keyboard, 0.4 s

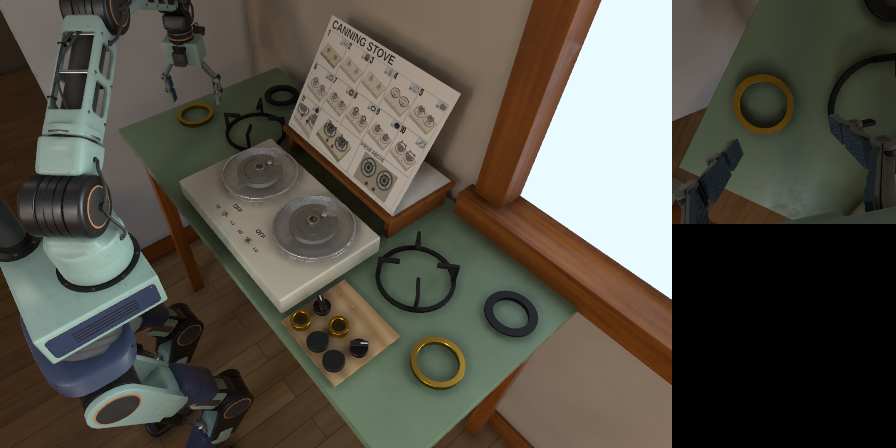R -394 806 1186, 0 100 -1, 100 0 -8, 118. Base. Camera 895, 1 75 66, 100 -1 0

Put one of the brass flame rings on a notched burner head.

> a19 f43 w28 q2
